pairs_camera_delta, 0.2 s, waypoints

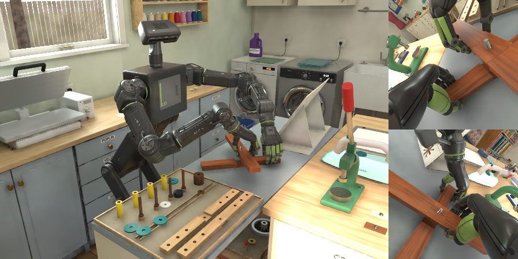R 202 94 1365, 1 89 45, 97 -12 21, 37, tips 15 22 124, 21 74 125, 4 74 125, -12 73 122, -27 71 109. L 310 122 1439, 2 93 36, -11 -36 93, 39, tips 15 -19 125, 21 -73 126, 5 -73 124, -12 -72 122, -28 -70 109. Base. Camera 663, -2 -93 -36

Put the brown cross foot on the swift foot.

R: position x=+0 y=+8 z=+4 rotation rx=-0.2 ry=+0.0 rz=+0.1 grip=-14 thumb thumb_x=+3 thumb_y=+42 thumb_z=-17 index index_x=-1 index_y=-24 index_z=-6 middle middle_x=+0 middle_y=-13 middle_z=-3 ring ring_x=+0 ring_y=-7 ring_z=-2 little little_x=+0 little_y=+0 little_z=+0 | L: position x=+0 y=+0 z=+0 rotation rx=+0.0 ry=+0.2 rz=+0.0 grip=-16 thumb thumb_x=-1 thumb_y=-18 thumb_z=-3 index index_x=+0 index_y=+14 index_z=-3 middle middle_x=+0 middle_y=+2 middle_z=-1 ring ring_x=+0 ring_y=+2 ring_z=-1 little little_x=+0 little_y=+0 little_z=+0 | base forward=-1 left=+0 turn_left=+0.0
